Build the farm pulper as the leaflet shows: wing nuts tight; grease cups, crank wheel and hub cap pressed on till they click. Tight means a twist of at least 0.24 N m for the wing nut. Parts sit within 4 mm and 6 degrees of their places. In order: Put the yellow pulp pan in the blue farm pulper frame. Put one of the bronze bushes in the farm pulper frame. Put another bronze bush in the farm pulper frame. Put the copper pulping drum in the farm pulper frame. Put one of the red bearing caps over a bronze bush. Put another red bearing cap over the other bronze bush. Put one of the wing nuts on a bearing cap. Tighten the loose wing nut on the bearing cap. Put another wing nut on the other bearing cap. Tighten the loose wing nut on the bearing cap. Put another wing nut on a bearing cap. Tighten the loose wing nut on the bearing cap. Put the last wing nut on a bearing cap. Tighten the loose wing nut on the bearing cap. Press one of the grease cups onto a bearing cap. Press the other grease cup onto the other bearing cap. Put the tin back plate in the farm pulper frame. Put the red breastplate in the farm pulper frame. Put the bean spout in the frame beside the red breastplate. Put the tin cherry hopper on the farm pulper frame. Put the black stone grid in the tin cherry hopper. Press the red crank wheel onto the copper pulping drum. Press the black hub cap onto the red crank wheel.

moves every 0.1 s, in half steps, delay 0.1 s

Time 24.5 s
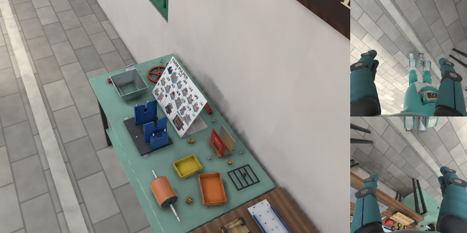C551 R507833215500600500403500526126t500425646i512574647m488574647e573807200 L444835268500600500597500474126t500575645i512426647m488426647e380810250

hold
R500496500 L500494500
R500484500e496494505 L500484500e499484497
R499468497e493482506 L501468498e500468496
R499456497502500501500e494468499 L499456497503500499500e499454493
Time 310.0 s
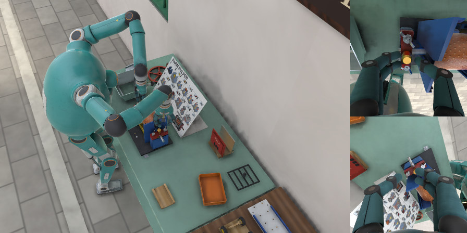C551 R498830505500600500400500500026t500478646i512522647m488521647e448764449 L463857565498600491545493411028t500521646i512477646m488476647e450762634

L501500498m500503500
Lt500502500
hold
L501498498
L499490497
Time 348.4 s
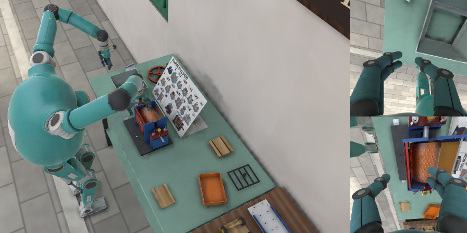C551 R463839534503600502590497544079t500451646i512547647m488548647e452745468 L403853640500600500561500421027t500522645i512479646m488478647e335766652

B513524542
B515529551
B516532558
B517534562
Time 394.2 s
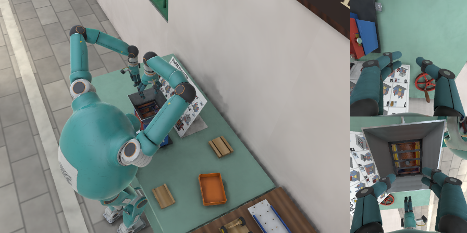C551 R478813542496600498409495459056t500463645i512536647m488536647e519746479 L451853604500600500451500587030t500524645i512478646m488477646e383763599

B503507506
R497500501 B504508506
B505508507
B505509508
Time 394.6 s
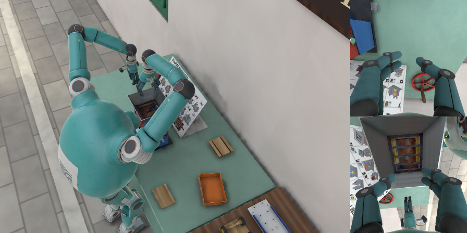C551 R475813546496600498410495457056t500463645i512536647m488536647e518746484 L448853607500600500449500586030t500524645i512478646m488477646e380763601

B505509508
B505509507
B505509507
B505509507
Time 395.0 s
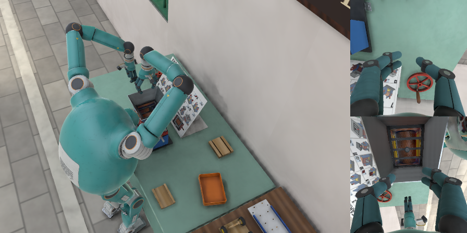C551 R473813552496600498411495455056t500463645i512536647m488536647e517746491 L444853612500600500447500585030t500524645i512478646m488477646e377763604

B504508507
B504507506
B503506506
B503505505
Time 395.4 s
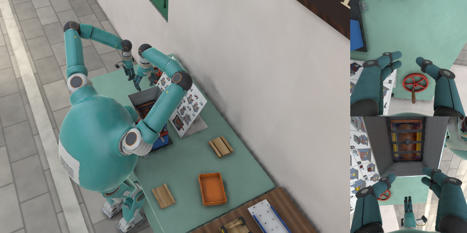C551 R471813556496600498412495453056t500463645i512536647m488536647e516746496 L440853616500600500446500584030t500524645i512478646m488477646e373763607

B502504504
B502503502
hold
hold
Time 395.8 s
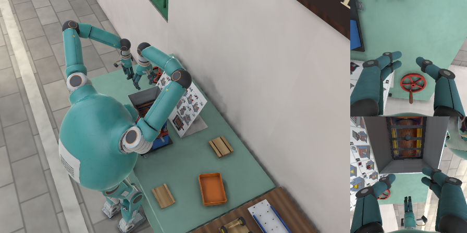C551 R470813559496600497412495452056t500463645i512536647m488536647e515746500 L439853618500600500445500583030t500524645i512478646m488477646e371763609

B500501501
hold
hold
B501501501
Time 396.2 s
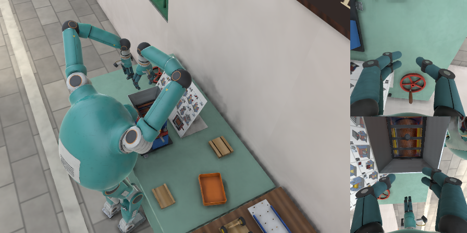C551 R469813559496600498412495452056t500463645i512536647m488536647e515746500 L438853619500600500445500583030t500524645i512478646m488477646e371763609

B501502501
B501502502
B501502502
B502503502
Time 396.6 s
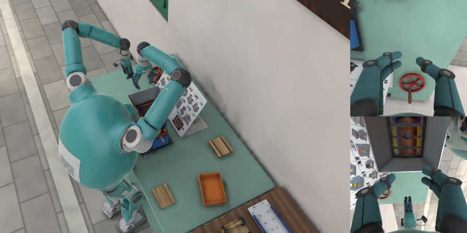C551 R469813560496600497413495452056t500463645i512536647m488536647e515746501 L437853619500600500444500583030t500524645i512478646m488477646e370763610

B502503502
B502503503
B502503503
B502503503
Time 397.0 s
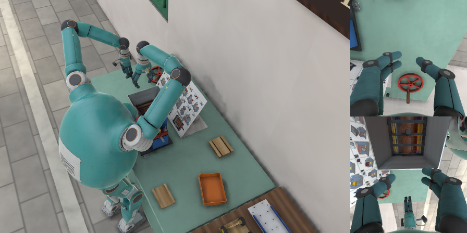C551 R468813562496600497413495451056t500463645i512536647m488536647e515746503 L436853621500600500444500583030t500524645i512478646m488477646e369763611

B502504503
B502504503
B502504503
B502504504
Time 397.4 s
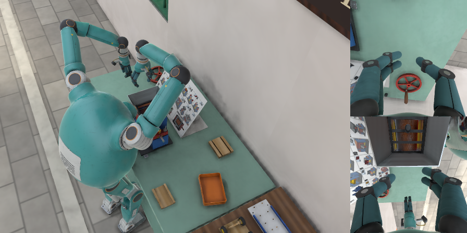C551 R467813564496600497413495450056t500463645i512536647m488536647e514746506 L435853623500600500443500582030t500524645i512478646m488477646e368763612

B502505504
B502505504
B503504504
B503504504
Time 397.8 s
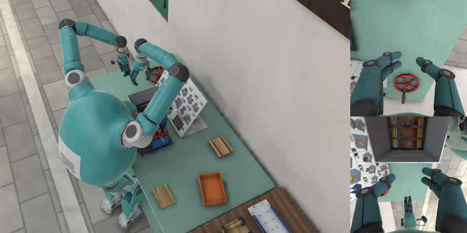C551 R465813566496600497414495449056t500463645i512536647m488536647e513746509 L432853625500600500442500581030t500524645i512478646m488477646e366763613

B503505504
B503505504
B502505504
B502505504
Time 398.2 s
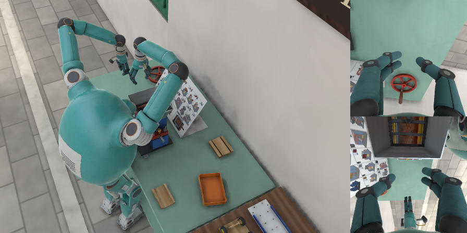C551 R464813569496600497415495448056t500463645i512536647m488536647e513746512 L430853628500600500441500581030t500524645i512478646m488477646e364763615

B503505504
B503505504
B503505504
B502504504
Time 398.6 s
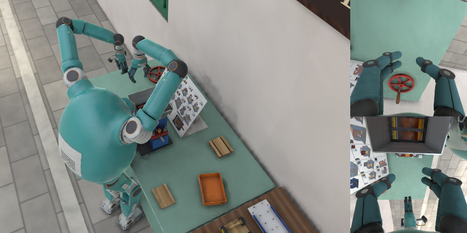C551 R462813572496600497415495447056t500463645i512536647m488536647e511746515 L428853630500600500440500580030t500524645i512478646m488477646e361763616

B502504503
B502504503
B503504504
B502504504
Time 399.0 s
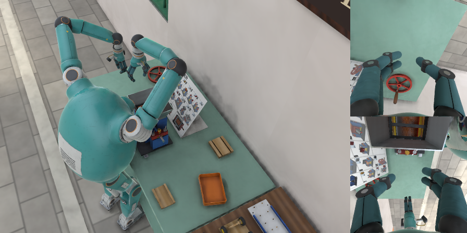C551 R461813574496600497416495446056t500463645i512536647m488536647e511746518 L426853632500600500439500579030t500524645i512478646m488477646e359763618

B502504503
B502504503
B502503503
B502503502
